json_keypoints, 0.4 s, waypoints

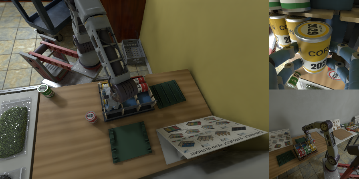R 637 -309 927, -37 10 -92, 57 -76 -31, 47, tips 19 -32 146, 18 31 146, -18 30 146, -18 -31 146. Base. Camera 791 -529 1561, -6 47 -88, 93 34 12
{"arm": {"points": [682.0, -320.2, 1037.9, 618.3, -283.0, 937.5, 656.3, -334.1, 916.8], "thumb": [18.5, -31.5, 145.8], "index": [18.4, 31.4, 145.9], "middle": [-18.4, 30.3, 145.6], "ring": [-18.4, -30.6, 145.7]}, "base": [0.0, 0.0, 0.000]}

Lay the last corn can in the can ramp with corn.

{"arm": {"points": [695.6, -310.8, 1025.2, 628.4, -286.5, 925.2, 658.0, -326.2, 909.3], "thumb": [18.5, -14.5, 140.8], "index": [18.4, 5.5, 136.9], "middle": [-18.4, 5.2, 137.6], "ring": [-18.4, -5.6, 137.7]}}
